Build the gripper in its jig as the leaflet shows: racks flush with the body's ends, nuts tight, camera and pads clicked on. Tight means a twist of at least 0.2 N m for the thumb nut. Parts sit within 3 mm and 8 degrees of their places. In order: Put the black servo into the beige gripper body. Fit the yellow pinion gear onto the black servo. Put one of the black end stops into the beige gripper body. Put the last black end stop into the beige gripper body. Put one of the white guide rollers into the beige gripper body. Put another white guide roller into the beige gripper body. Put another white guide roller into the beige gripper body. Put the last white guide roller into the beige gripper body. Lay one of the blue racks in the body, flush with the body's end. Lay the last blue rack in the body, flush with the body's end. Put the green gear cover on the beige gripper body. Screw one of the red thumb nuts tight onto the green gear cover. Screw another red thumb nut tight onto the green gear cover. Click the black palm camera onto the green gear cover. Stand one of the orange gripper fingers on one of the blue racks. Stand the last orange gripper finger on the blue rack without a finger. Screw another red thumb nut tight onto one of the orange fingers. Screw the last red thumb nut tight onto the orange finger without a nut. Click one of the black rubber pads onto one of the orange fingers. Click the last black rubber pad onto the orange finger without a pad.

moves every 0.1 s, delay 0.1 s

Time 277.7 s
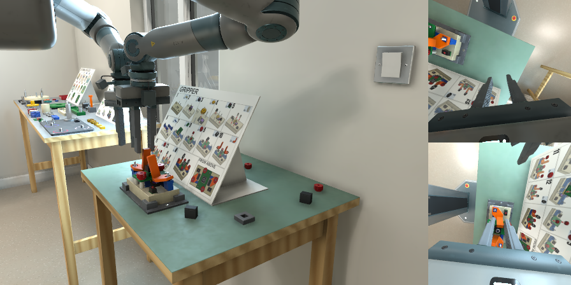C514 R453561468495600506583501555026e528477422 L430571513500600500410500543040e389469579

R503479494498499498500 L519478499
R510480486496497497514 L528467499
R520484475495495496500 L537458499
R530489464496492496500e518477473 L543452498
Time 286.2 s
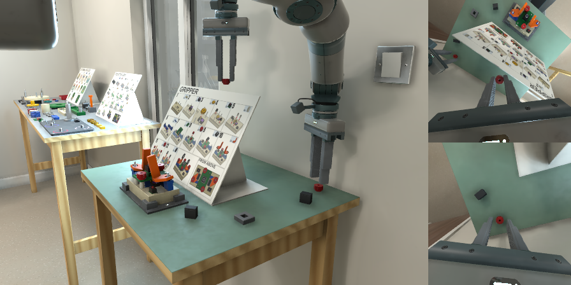C514 R572583467500600500480500598040e537471403 L505517502501600500404501527023e439436556

L441509469500523501500
L443522470500523501500
L445531471500523501500
L446537472499522501500
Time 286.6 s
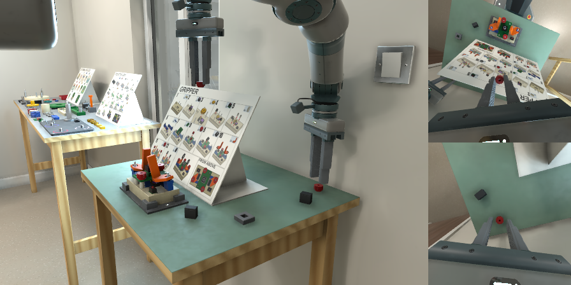C514 R572583467500600500480500598040e537471403 L486522492501600501414500551023e436437558

L446539472499522501500e501526500
L446539472499521501500e504525498
L446538472500521501500e506527495
L447538471500521500500e508532492
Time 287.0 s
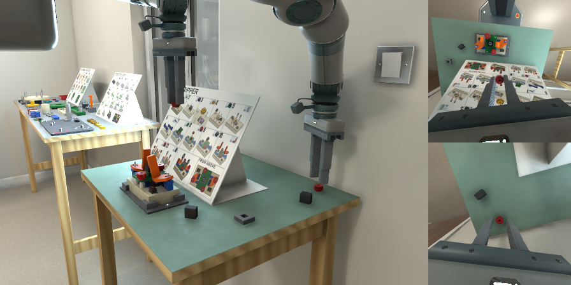C514 R572583467500600500480500598040e537471403 L469536483500600500430500571023e437446558

L447538471500521500500e509535490
L448538473500520500500e509538488
L452535475500519500500e509537487
L461531480499516501500e506532488
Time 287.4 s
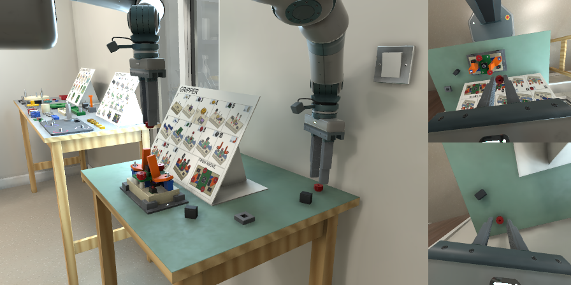C514 R572583467500600500480500598040e537471403 L452548474500600500448500585023e441458554

L471526485499511501500e503527491
L483519491500507500500e502518494
L491515496500503500500
L496509498
